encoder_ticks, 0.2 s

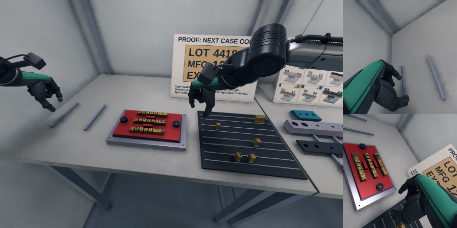R joints 130 58 -105 126 82 -61 45, 480 -107 120, 0 1 -100, 89 45 1, 26, tips 14 18 125, 15 76 125, 6 44 74, -10 40 66, -22 39 59. L joints 84 79 -60 107 68 -73 37, 555 385 101, 0 0 -100, -99 -16 0, 26, tips 15 -18 124, 15 -75 125, 6 -43 74, -10 -40 66, -21 -39 60. Torso joints 180. Base. Camera 181 -4 372, 74 -4 -67, -5 -100 1
3531,2712,850,3477,2978,1360,2563,26,14,18,125,15,76,125,6,44,74,-10,40,66,-22,39,59,3009,2944,1361,3264,2825,1218,2472,26,15,-18,124,15,-75,125,6,-43,74,-10,-40,66,-21,-39,60,180,0,0,2048

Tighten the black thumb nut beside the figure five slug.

3545,2819,854,3504,3012,1331,2480,26,15,18,125,16,75,125,6,44,74,-10,40,66,-21,39,59,3009,2943,1361,3263,2825,1218,2471,26,15,-18,124,15,-74,125,6,-43,75,-10,-40,65,-21,-39,60,180,0,0,2048
